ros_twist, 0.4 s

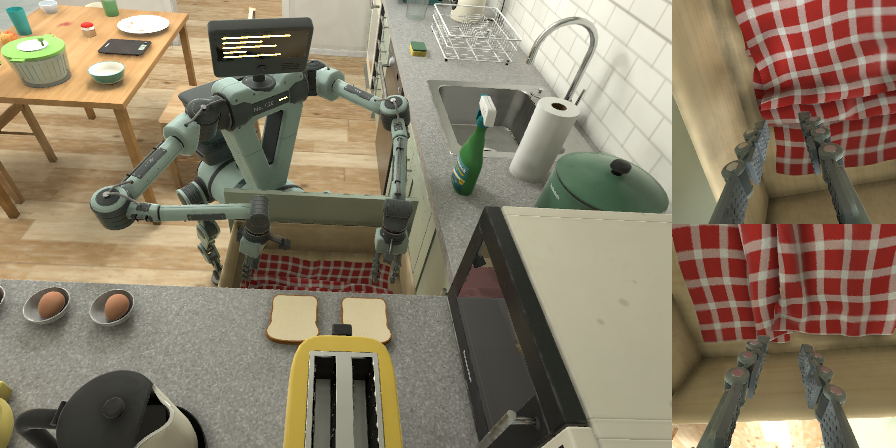R 397 -310 742, -15 -9 -98, 46 -89 1, 36. L 670 -41 739, 7 -7 -99, -71 -71 0, 36. Camera 1059 -709 1686, -47 53 -70, 70 71 6

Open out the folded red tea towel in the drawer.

right_twist: {linear: {x: -0.053, y: 0.047, z: 0.000}, angular: {x: 0.00, y: 0.00, z: -0.66}}
right_gripper: {position: 0.036}
left_twist: {linear: {x: -0.021, y: 0.026, z: 0.003}, angular: {x: 0.06, y: 0.07, z: 0.00}}
left_gripper: {position: 0.036}
